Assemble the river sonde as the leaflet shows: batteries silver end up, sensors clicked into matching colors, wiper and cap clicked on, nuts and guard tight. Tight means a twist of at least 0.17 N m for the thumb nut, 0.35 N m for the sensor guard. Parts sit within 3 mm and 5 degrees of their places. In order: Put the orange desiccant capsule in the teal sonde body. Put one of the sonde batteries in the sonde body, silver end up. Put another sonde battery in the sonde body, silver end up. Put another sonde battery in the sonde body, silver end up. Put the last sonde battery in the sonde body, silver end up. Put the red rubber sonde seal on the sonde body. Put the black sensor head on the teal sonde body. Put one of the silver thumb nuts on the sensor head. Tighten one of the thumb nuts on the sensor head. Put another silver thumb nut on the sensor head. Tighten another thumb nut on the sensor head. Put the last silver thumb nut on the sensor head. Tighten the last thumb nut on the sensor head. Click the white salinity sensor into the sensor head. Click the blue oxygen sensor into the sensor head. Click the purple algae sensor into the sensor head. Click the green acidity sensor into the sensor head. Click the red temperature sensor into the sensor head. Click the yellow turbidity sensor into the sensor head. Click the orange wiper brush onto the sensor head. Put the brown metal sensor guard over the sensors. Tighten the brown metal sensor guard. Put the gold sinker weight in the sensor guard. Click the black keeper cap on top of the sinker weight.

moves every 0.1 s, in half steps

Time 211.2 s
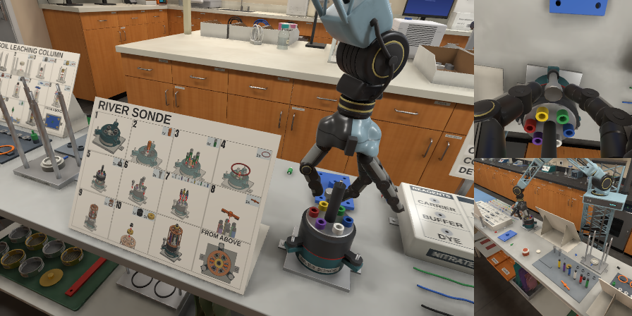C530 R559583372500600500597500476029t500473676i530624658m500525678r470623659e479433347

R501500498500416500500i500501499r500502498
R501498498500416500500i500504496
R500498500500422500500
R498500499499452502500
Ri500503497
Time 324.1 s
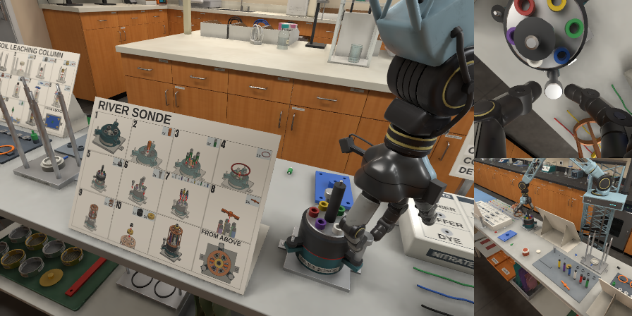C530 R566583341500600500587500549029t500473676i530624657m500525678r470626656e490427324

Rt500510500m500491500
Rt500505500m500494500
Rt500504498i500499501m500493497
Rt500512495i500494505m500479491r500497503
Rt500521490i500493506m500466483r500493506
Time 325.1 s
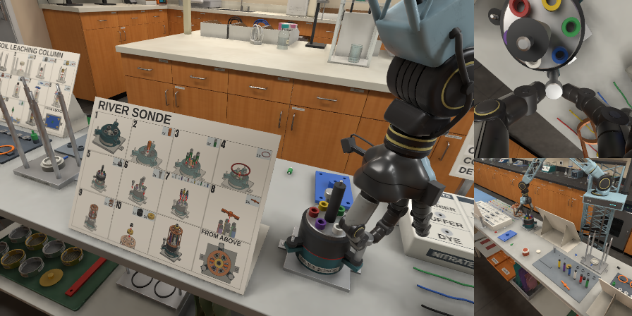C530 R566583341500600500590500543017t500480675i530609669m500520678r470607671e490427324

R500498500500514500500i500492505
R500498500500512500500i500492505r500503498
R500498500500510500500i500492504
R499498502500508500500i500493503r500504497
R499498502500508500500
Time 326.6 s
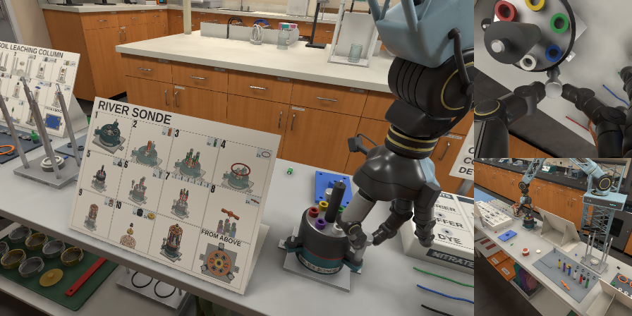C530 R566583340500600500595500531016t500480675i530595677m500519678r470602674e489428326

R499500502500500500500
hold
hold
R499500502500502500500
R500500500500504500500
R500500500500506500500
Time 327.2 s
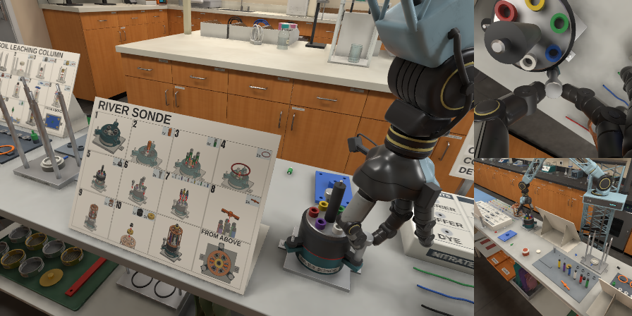C530 R566583340500600500596500530016t500480675i530595677m500519678r470602674e489428326

hold
R499500502500504500500
hold
hold
Rt500518493m500473488r500505497
Rt500506498m500490497r500502499
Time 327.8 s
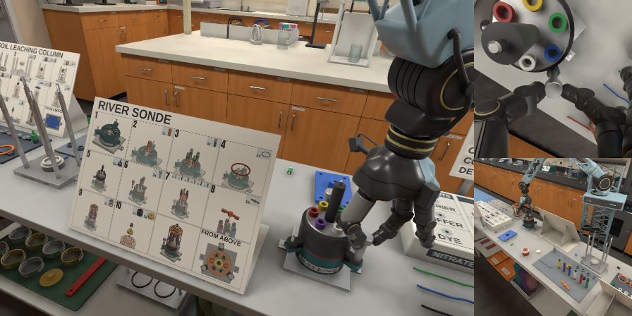C530 R566583340500600500596500528016t500480675i530595677m500519678r470602674e489428326

Rt500499500m500500501r500501500
Rm500501500r500499500
hold
Rt500500499m500500499r500497502
Rt500497500i500505497m500502500r500501500
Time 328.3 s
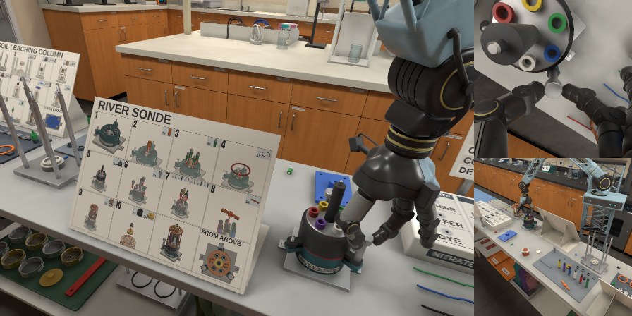C530 R566583340500600500596500527021t500477676i530595677m500521678r470602674e489428326

Rt500493500i500513493m500507500r500510494
Rt500491500i500517490m500508500r500511493
Rt500494500i500516490m500505500r500515489
Ri500516489r500509493
Ri500512491r500507494
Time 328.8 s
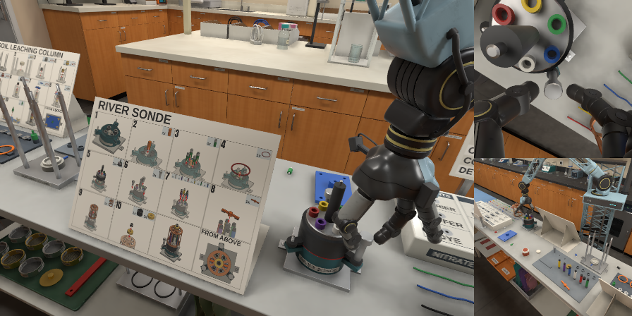C530 R566583340500600500596500527036t500469676i530614666m500529678r470614666e489428327

R500494500i500508494r500508493
R500466500r500507494
R500440500t500501500i500501499
R500450500i500502498
R500480500r500501499
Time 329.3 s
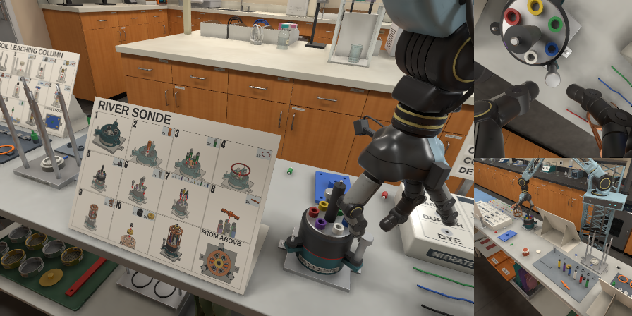C530 R566575340500600500596500527036t500469676i530623659m500529678r470624658e485423325

hold
Ri500503497
R500496500
R513490505
R528480512500502500500
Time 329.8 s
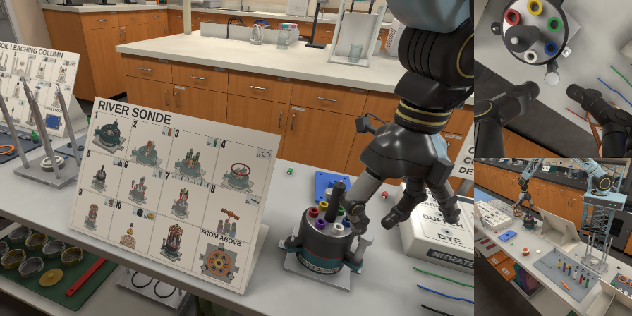C530 R567574341500600500596500527036t500470676i530622659m500529678r470624657e485423325

R544468520500506500500
R550460531500508500500
R544466555500514500500
R532476578500520500500
R518488596500524500500
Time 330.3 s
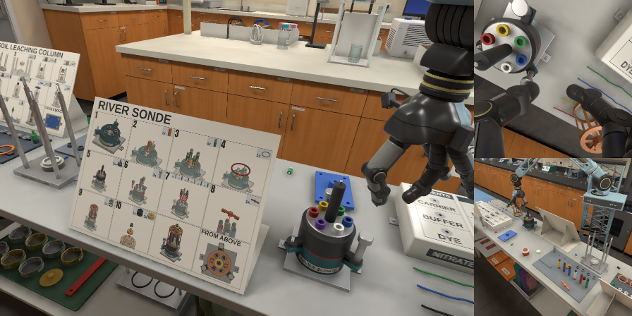C530 R577566350500600500598500519036t500470676i530622659m500529678r470624657e486428331

R510494602500528500500
R501498602500528500500
R490498602501528498500
R471498596501528498500
R450500590500528500500
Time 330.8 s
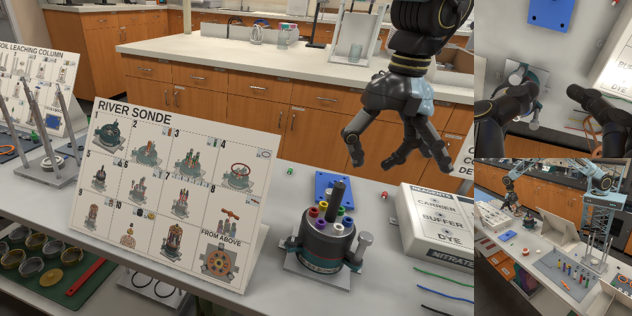C530 R576564378499600500600500491036t500470676i530622659m500529678r470624657e483435346

R432502580500524500500
R419504570501522498500
R408506559501520498500
R405506556500520500500
R406508554499520502500
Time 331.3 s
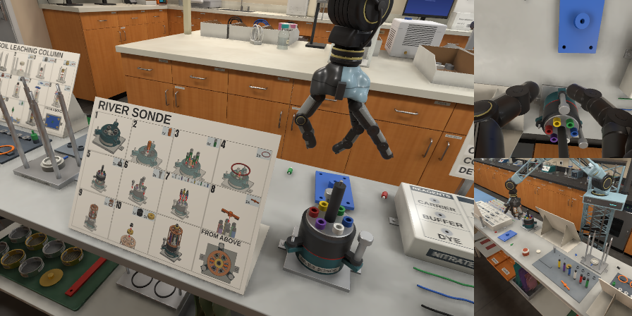C530 R555566396500600500595500470036t500470676i530622659m500529678r470624657e468431356

R407508557500520500500
R405508556500520500500
R405506556500518500500
R407506552499518502500
R408508550499518502500
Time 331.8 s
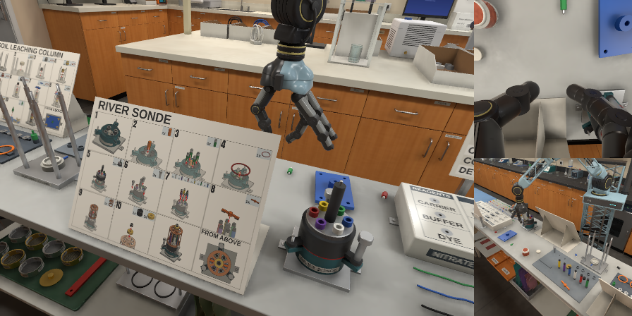C530 R531568411500600500589500453036t500470676i530622659m500529678r470624657e452427365

R405510547500518500500
R402510542500518500500
R401512535500516500500
R401512530500514500500
R398514527500512500500
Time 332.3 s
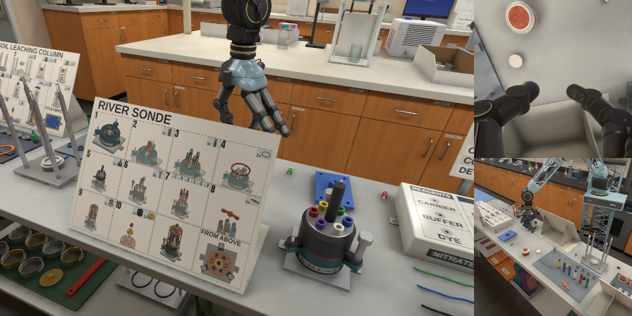C530 R505571421500600500580500440036t500470676i530622659m500529678r470624657e435425370

R398514521499512502500
R399516514499512502500
R400516511500510500500
R401516509500510500500
R401516509500510500500
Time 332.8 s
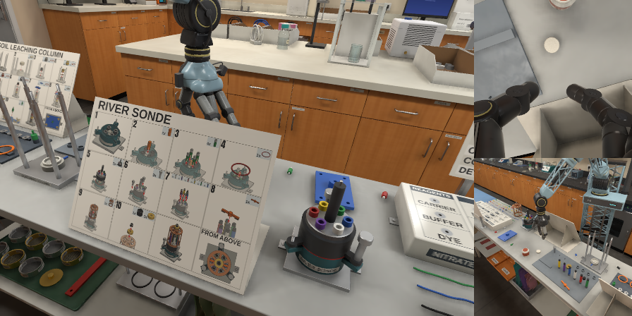C530 R479575425500600500573500432036t500470676i530622659m500529678r470624657e419422372

R406520507499508502500
R412526503499508502500
R428538496500506500500
R446550490
R468556489
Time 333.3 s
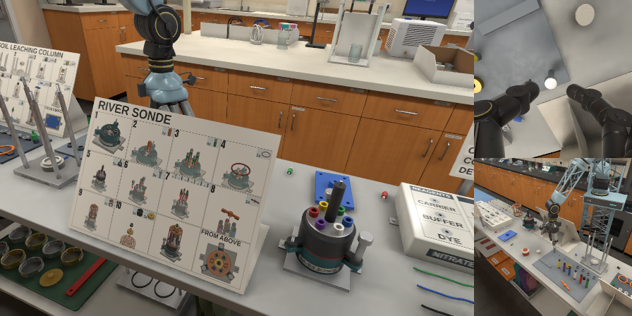C530 R459582425500600500569500428036t500470676i530622659m500529678r470624657e408423374

R483554489
R494550493
R499544497
R500536500
R500526500
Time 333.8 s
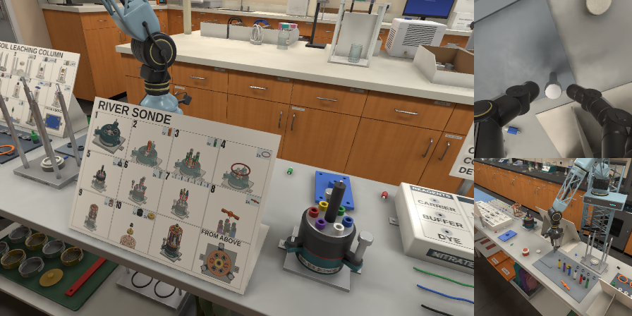C530 R456596424500600500569500428036t500470676i530622659m500529678r470624657e411430380

hold
hold
R500500500
R500500500
Rt500501500i500503498m500498500
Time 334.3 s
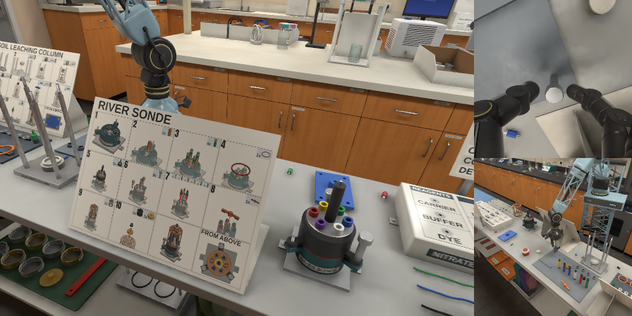C530 R456598424500600500569500428036t500470676i530622659m500529678r470624657e411431380

R501500498t500502500i500502498m500496499r500499501
R500502496t500501500i500502498m500499500r500501500
R500502496t500503500i500500499m500496499r500499501
R499500497t500500501i500501499m500501500r500500499
hold
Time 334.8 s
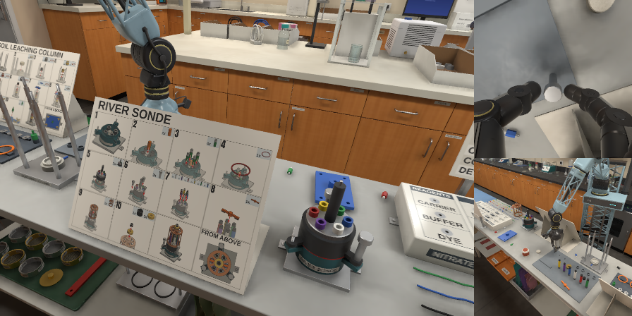C530 R456598423500600500569500428030t500472676i530624657m500525677r470622659e411431380

Rt500499500m500502501r500504496
Rt500502500m500499501r500504496
Rt500506500m500496501
Rm500495500
Rt500506500m500494500
Rt500506500m500494500
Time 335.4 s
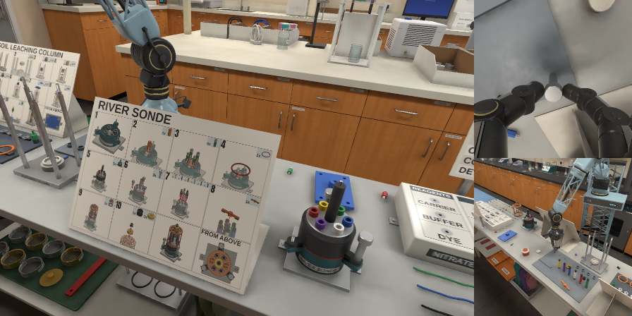C530 R456598423500600500569500428023t500476676i530625656m500523679r470620661e411431380

Rt500501499m500498499
Rt500506498i500496503m500490496r500503497
Rt500512495i500493506m500481492r500499500
Rt500516494i500493506m500476490r500496503
Rt500515494i500492506r500495504
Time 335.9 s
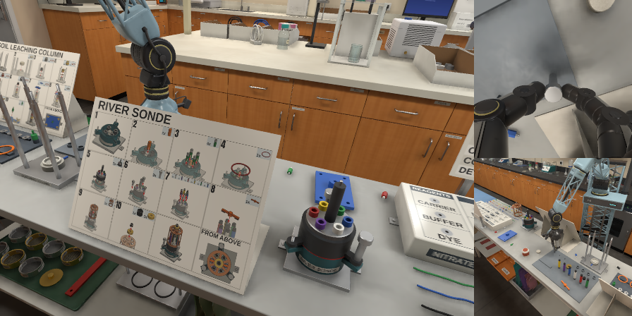C530 R455598423500600500569500428019t500478676i530618662m500520678r470613667e411431380

Rt500515494i500492506r500496503
Ri500492505r500497502
Ri500492505
Ri500492505
R500496500i500492505r500501500
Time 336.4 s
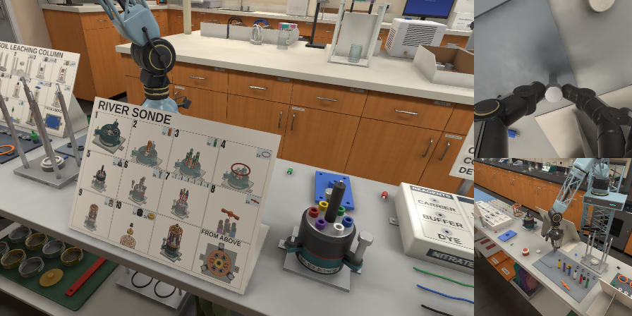C530 R456598423500600500569500428018t500479675i530607670m500521678r470606671e411431380

R500494500i500492505
R500492500i500491504
R501490498i500493503r500498501
R501488498i500495502r500496502
R500486500
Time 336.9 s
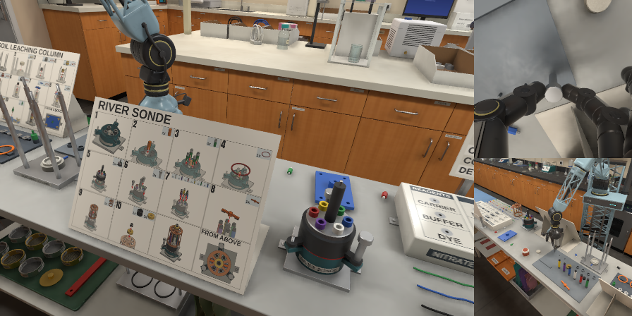C530 R456595423500600500569500428018t500479675i530595676m500521678r470604672e411429379

R499480502r500496502
R499470502r500495502
R500456500
R502446501r500495502
R515438506r500495502
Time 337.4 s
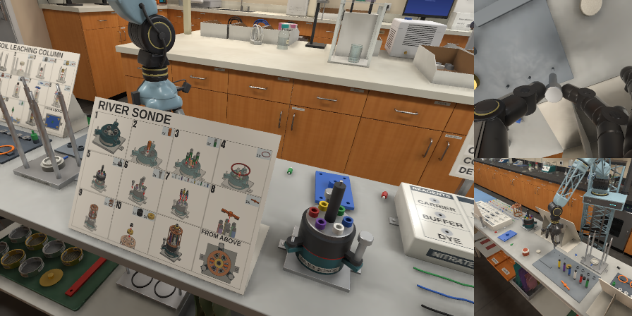C530 R456585423500600500569500428018t500479675i530595676m500521678r470598675e408423375

R530434512498504499500
R554436522498506499500
R572444525499508502500
R588450523499510502500
R595452516500512500500
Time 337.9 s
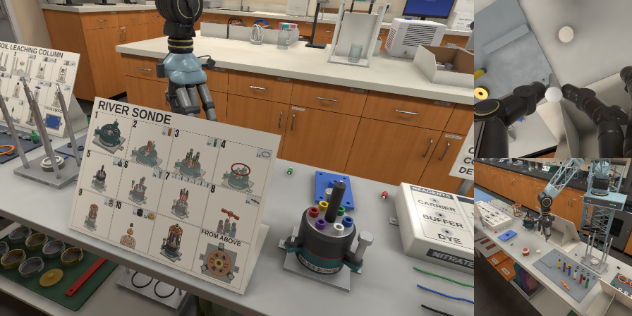C530 R471571428500600500565500424018t500479675i530595676m500521678r470595676e411420372

R599460502500514500500
R603468487500514500500
R608476475500516500500
R607476471501516498500
R606478468501516498500
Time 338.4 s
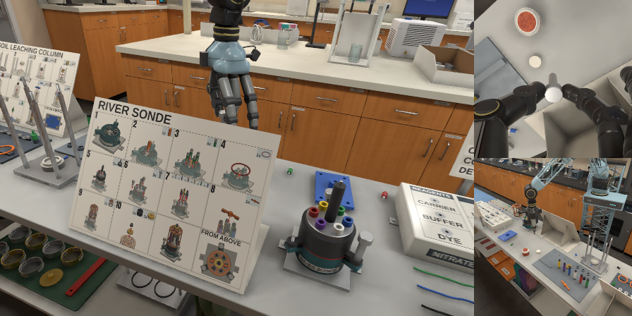C530 R500562424500600500553500415018t500479675i530595676m500521678r470595676e424422371

R605478466501516498500
R601480460500516500500
R597482454500516500500
R592484445500516500500
R588484439501518498500
